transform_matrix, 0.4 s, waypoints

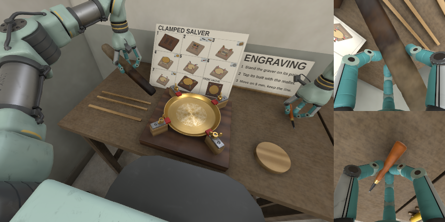R 618 -399 837, 0 0 -100, -9 -100 0, 8, tips 0 -20 147, 5 5 143, -8 4 143. L 598 343 950, 0 -1 -100, -94 34 0, 39, tips 0 41 147, 16 -13 144, -16 -13 144. Base. Head 16 49. Camera 102 22 1288, 63 18 -76, 27 -96 0
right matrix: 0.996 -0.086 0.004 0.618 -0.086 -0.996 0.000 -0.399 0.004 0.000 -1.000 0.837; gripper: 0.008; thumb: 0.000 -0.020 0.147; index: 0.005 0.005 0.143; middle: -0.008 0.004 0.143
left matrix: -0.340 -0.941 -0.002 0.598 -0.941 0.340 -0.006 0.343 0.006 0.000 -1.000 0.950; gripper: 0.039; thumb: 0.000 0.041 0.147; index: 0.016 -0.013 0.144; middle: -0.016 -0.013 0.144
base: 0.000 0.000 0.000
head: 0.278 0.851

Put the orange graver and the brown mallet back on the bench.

right matrix: 0.996 -0.086 0.004 0.618 -0.086 -0.996 0.000 -0.399 0.004 -0.001 -1.000 0.837; gripper: 0.000; thumb: 0.000 0.007 0.131; index: 0.001 -0.013 0.135; middle: -0.005 -0.010 0.138
left matrix: -0.081 -0.997 0.005 0.611 -0.997 0.081 -0.003 0.349 0.002 -0.005 -1.000 0.922; gripper: 0.024; thumb: 0.000 0.004 0.132; index: 0.015 0.010 0.137; middle: -0.016 0.010 0.137
